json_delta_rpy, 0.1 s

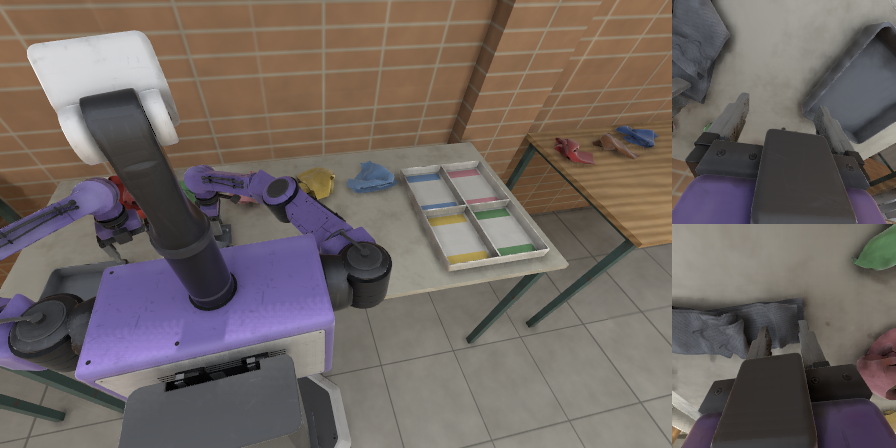R 553 100 832, -5 2 -100, 100 -3 -5, 41. L 420 292 938, 0 0 -100, -31 95 0, 94. Base. Camera -209 -112 1667, 63 -18 -76, -23 -97 3

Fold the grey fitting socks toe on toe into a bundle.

{"right": {"position": {"x": -0.1, "y": -0.1, "z": -3.9}}}
